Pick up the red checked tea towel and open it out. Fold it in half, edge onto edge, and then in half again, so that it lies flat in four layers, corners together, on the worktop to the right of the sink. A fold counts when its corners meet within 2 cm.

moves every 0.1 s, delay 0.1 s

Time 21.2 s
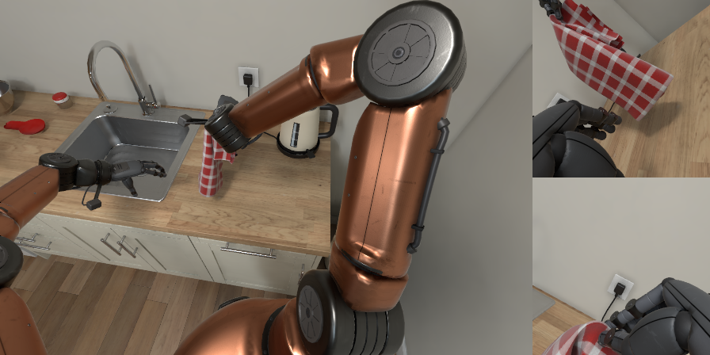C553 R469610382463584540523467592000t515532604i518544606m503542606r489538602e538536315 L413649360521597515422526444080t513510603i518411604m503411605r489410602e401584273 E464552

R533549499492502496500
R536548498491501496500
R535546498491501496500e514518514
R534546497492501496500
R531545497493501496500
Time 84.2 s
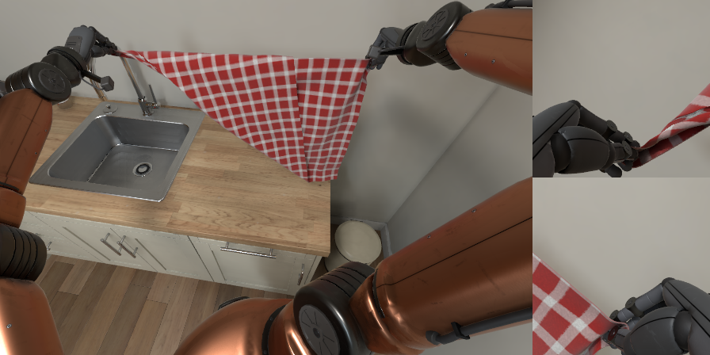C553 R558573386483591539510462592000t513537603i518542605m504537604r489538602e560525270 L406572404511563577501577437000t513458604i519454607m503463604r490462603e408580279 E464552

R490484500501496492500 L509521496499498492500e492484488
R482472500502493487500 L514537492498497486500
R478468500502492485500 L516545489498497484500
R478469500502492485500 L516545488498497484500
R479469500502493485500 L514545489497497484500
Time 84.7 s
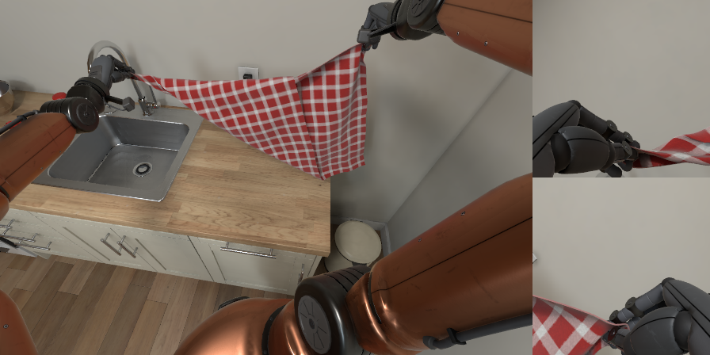C553 R551561387498592540493460591000t513537603i518542605m504537604r489538602e556523269 L413589400521561576519574435000t513458604i519454607m504463604r490462603e406571274 E464552

R479468500502493485500 L514543491497497484500
R477467500502492484500 L515543491497497483500
R477467500502492484500 L516542490497497484500
R478469500502492485500 L518541490498497484500
R476472500502492485500 L521539491498498484500
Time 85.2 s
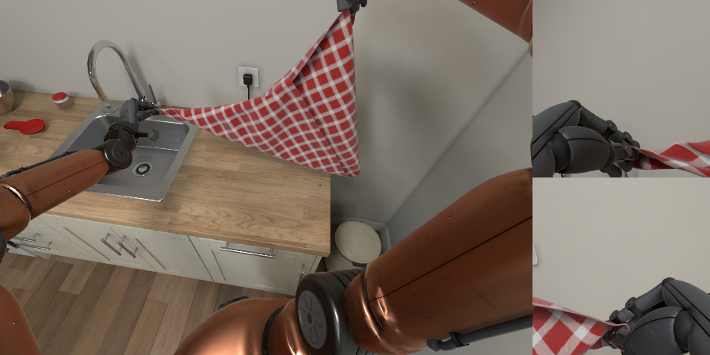C553 R540543387518588544469463587000t513537603i518542605m504537604r489538602e552522270 L422613394535557575544560434000t514458604i519454607m504464604r490462603e406572274 E464552

R472475501502492485500 L525535492498498484500
R469477501502493485500 L528531491498497485500
R468478499502493486500 L532530490498497485500
R467480498502493486500 L536529489498498485500
R466480499502493485500 L538527489498498485500
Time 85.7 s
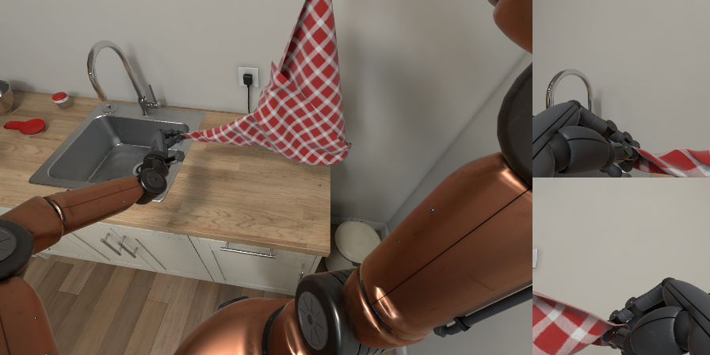C553 R524530387535579551447472580000t513537603i518542605m504537604r489538602e549521276 L437631389547547575563541434000t514458604i519454607m504464604r490462603e406581277 E464552

R465480500502492485500 L538525489498497485500
R464479500502492486500 L538525490498497485500
R464478500502493486500 L538526490498497485500
R464477500502493486500 L539527489498497484500
R463478500502493485500 L539528489498498485500i496529484
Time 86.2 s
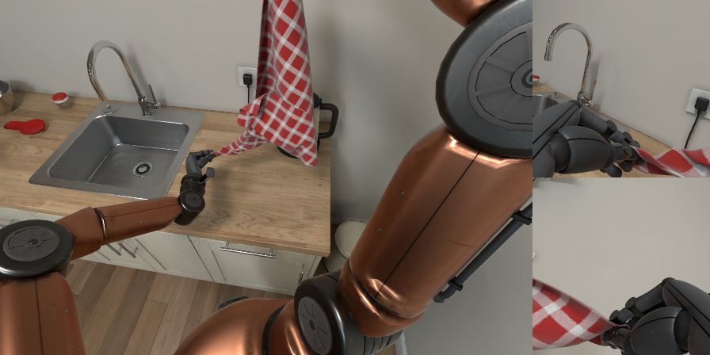C553 R505518388548565559431487571000t513537603i518542605m504537604r489538602e542522288 L459645383555536576575518437000t513458604i519454607m504464603r490462603e410593283 E464552

R463480500503493485500 L539527490498498485500
R469484500502494488500 L532523492498498487500
R484491499501496493500 L517513495499498493500
Le500508499
hold
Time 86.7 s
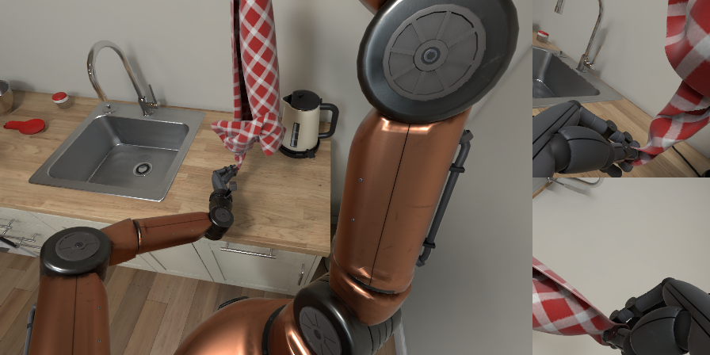C553 R490509389554553566423500563000t513537603i518543605m504537604r489538602e531525300 L474656379558526577580500440000t514458604i519454607m504464603r490462603e418607287 E464552

R500499499
hold
hold
hold
R501499498 L499500500
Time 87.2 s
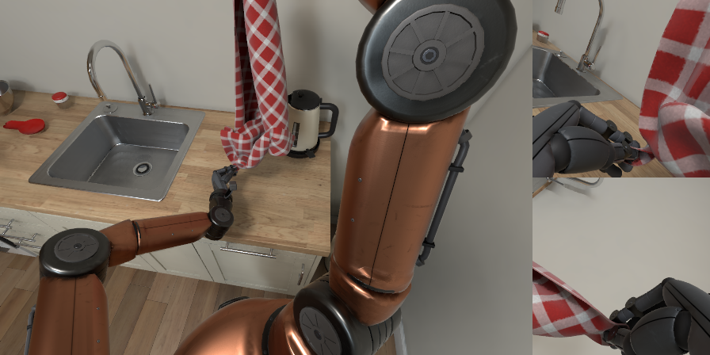C553 R490509389553553566423500563000t513537603i518543605m504537604r489538602e530525300 L474656379558526577580500439000t514458604i519454607m504464603r490462603e417608286 E464552

hold
hold
hold
hold
L500499500
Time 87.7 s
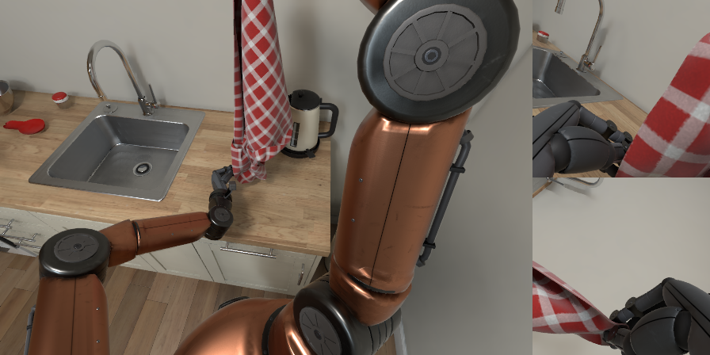C553 R490509388553553566423500563000t513537603i518543605m504537604r489538602e530525300 L474656379558526577580500439000t514458604i519454607m504464603r490462603e417608286 E464552

hold
hold
hold
hold
hold
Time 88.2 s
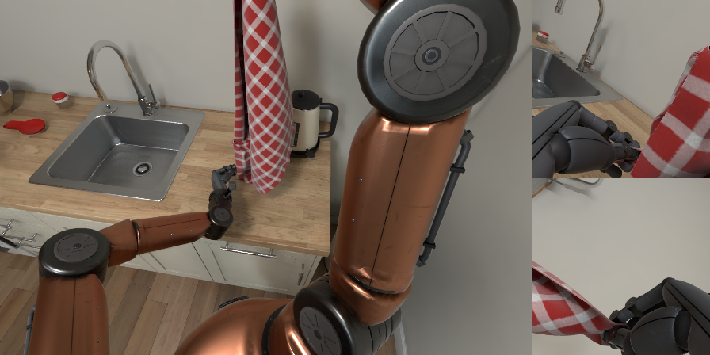C553 R490509388553553566423500563000t513537603i518543605m504537604r489538602e530525300 L474656379558526577580500439000t514458604i519454607m504464603r490462603e417608286 E464552

hold
Li496527486
Lt504469480i497524488m501504496r499497500
Lt501492495i499504498m500488501r499488501
Lt499520501i500486499m499475503r499477501
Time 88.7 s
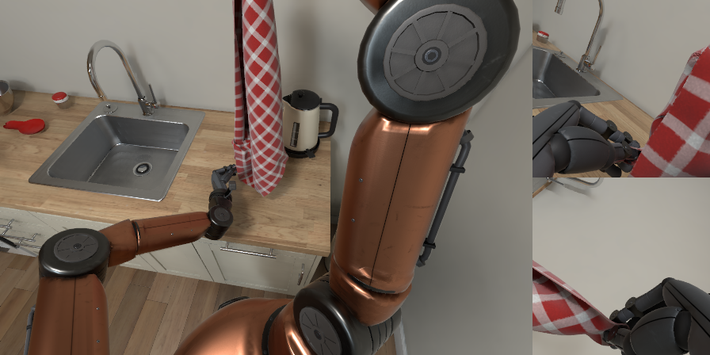C553 R490509388553553566423500563000t513537603i518543605m504537604r489538602e530525300 L474656379558526577580500439000t513458604i519454607m503464603r489460603e417608286 E464552

Lt500529501i501480499m500472504r500475500
Lt500534501i498480498m500475501
Lt500521500m501487499r501491499
Lt499508500i499496500m501495499r501496499
Lm501500500
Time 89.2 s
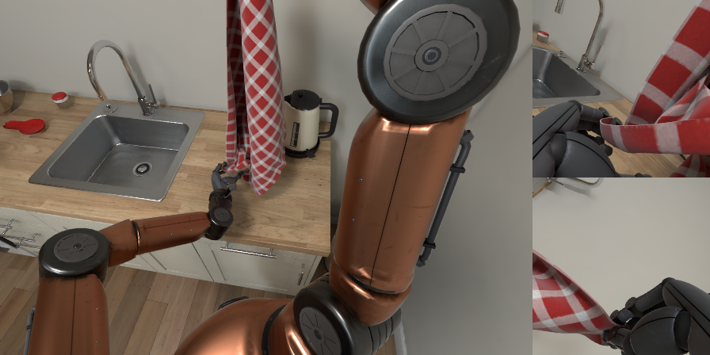C553 R490509388553553566423500563000t513537603i518543605m504537604r489538602e530525300 L474656379558526577580500439043t513488605i518432605m503433605r489434603e417608286 E464552

Lt500499500m500501500
Li500501500
L499499497
L497497494
L489494486
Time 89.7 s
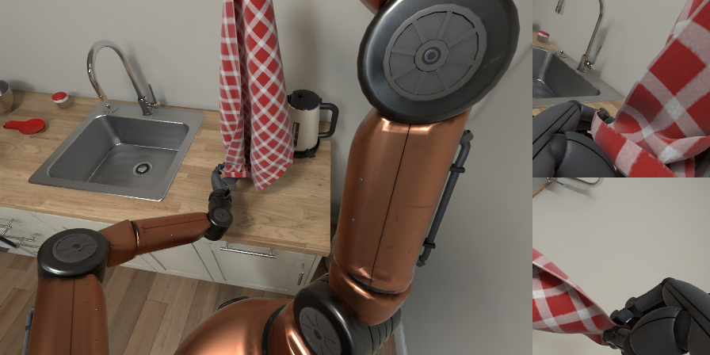C553 R490509388553553566423500563000t513537603i518543605m504537604r489538602e530525300 L473656379558526577580500439044t513489605i518432606m503432605r490432602e417607286 E464552

L480491475
L475490469
L475490467
L483493476
L493497490
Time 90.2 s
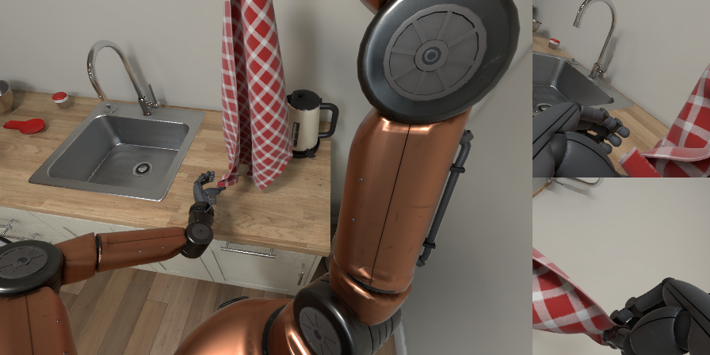C553 R490509388553553566423500563000t513537603i518543605m504537604r489538602e531525300 L462651364558526577580500440044t513489605i518432606m503432605r490432602e404601278 E464552

hold
hold
hold
hold
hold
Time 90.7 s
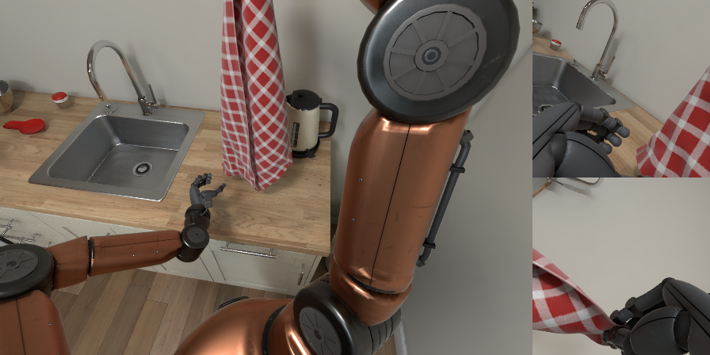C553 R490509388553553566423500563000t513537603i518543605m504537604r489538602e530525300 L461651363558526577580500439044t513489605i518432606m503432605r490432602e402600276 E464552

hold
hold
hold
hold
hold
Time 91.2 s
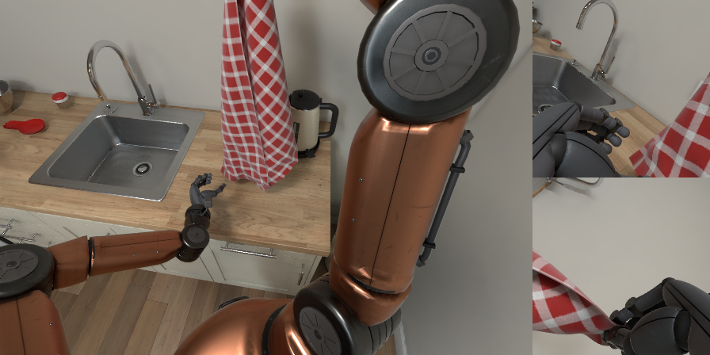C553 R490509388553553566423500563000t513537603i518543605m504537604r489538602e530525300 L461651363558526577580500439044t513489605i518432606m503432605r490432602e402600276 E464552

hold
hold
hold
hold
hold
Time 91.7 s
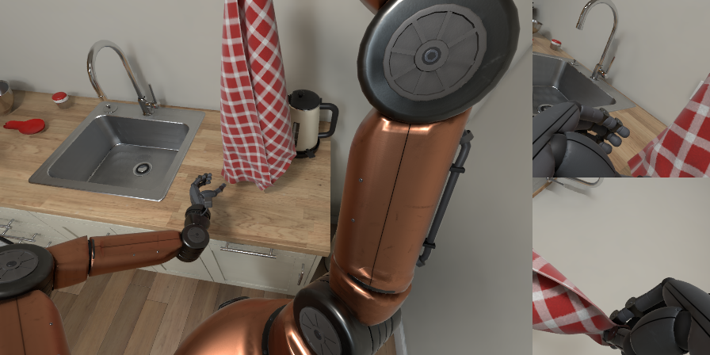C553 R490509388553553566423500563000t513537603i518543605m504537604r489538602e530525300 L461651363558526577580500439044t513489605i518432606m503432605r490432602e402600276 E464552

hold
hold
hold
hold
hold
